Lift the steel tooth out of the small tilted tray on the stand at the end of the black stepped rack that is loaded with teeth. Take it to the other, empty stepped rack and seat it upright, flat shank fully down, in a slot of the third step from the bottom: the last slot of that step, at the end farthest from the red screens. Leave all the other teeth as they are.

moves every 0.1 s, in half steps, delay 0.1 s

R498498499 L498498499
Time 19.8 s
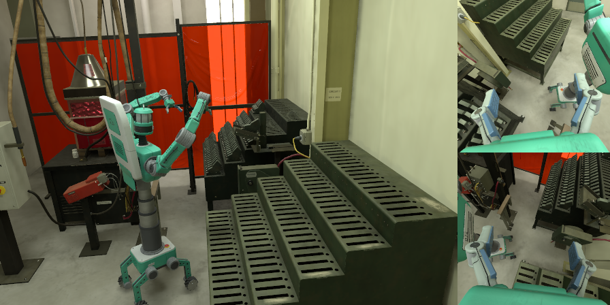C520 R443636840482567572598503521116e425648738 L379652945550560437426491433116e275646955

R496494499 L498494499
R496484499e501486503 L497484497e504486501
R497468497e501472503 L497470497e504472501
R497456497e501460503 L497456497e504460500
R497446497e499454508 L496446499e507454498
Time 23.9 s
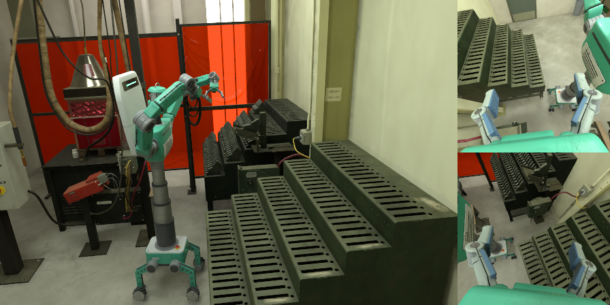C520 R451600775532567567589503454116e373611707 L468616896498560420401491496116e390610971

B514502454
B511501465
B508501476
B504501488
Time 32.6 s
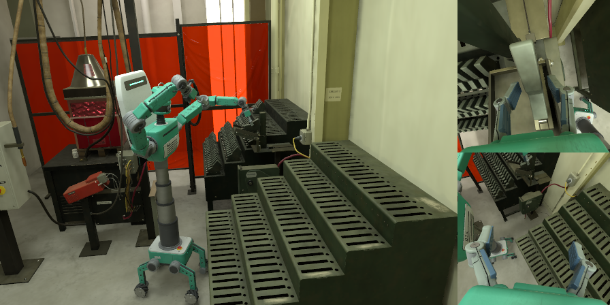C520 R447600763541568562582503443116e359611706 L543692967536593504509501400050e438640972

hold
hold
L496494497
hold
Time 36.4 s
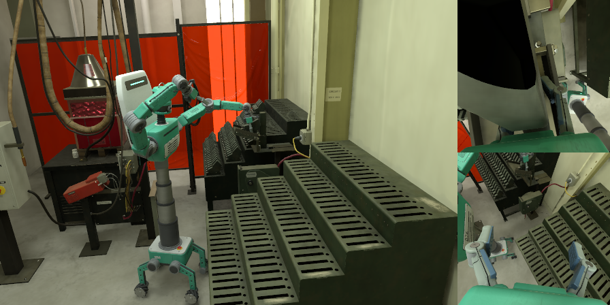C520 R448600763540568562582503443116e359611706 L540707966514599501509500400026e446645966

L506432495502500486500
L508428494502500486500
L505410493501500484500
L504410494503500483500
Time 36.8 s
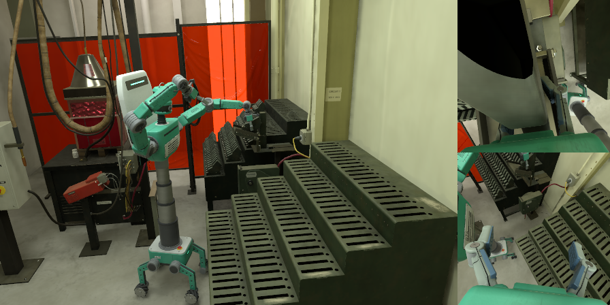C520 R448600763540568561582503443116e358612705 L542700967518598501509500400026e445643966

L501414493502500481500
L497430493501500484500
L494434492501500484500
L494436492502500486500
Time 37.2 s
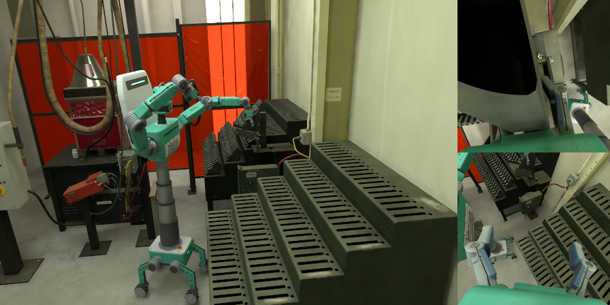C520 R448600763540568561582503443116e358612705 L544691967528596502509500400026e442639968

L492438493502500486500
L489436492500500487500
L489436492500500487500
L489436492501500488500
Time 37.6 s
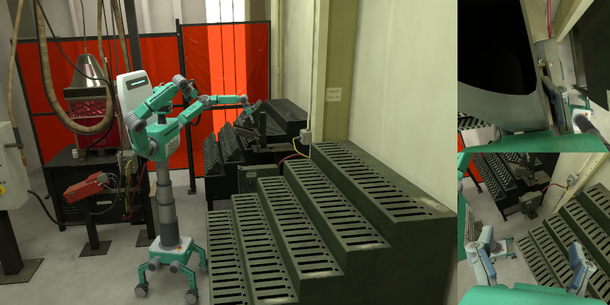C520 R448600763540568562582503443116e358612705 L545684967536593503509500400026e438637970

L490438494503500488500
L488440494503500488500
L488440494500500487500
L488438493500500487500
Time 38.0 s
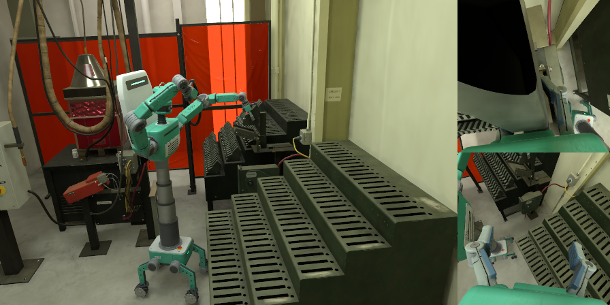C520 R448600763540568562582503443116e358612705 L545678967542591504509500400026e435635972

L488438493501500488500
L488438493501500488500
L489438492501500488500
L489440492503500488500
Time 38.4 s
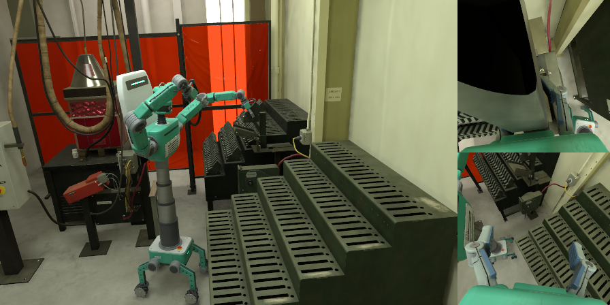C520 R448600763540568562582503443116e358612705 L545672967548588504509499400026e433634973

L488444493501500488500
L486454494501500493500
hold
hold
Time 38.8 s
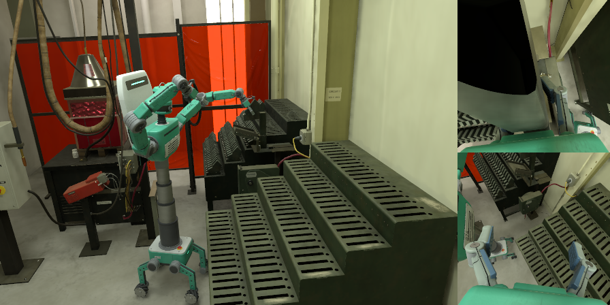C520 R448600763540568562582503443116e358612705 L545667967552585505509500400026e431632974

hold
hold
L485472492 B500498500
B500495500
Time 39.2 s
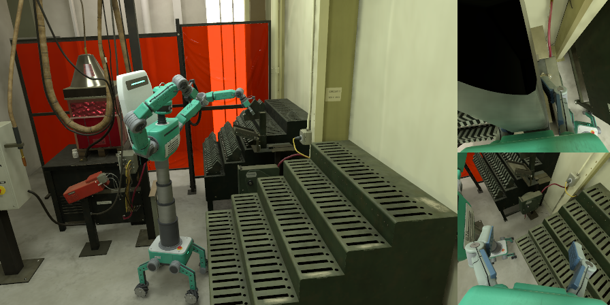C520 R448600763540568561582503443116e358612705 L546667967552585505509500400026e431632974

B501491501
B501487502
B502483502
B502479502
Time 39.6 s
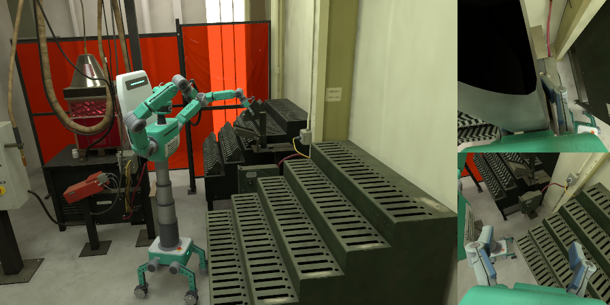C520 R448600760540568561582503443116e358612700 L544667964552585505510500400026e430632969

B502476502
B502472503
B503469504
B503465504
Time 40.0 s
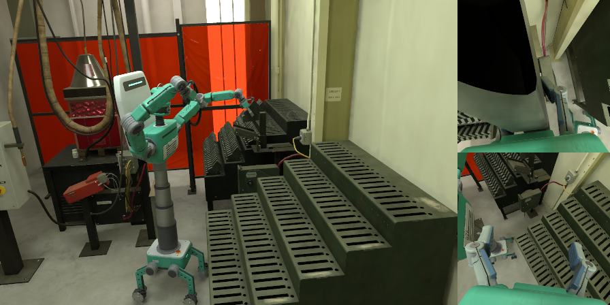C520 R447600748540568562583503444116e357612688 L542667953552585505510500401026e428632958

B503462504
B503458504
B504455505
B504452505
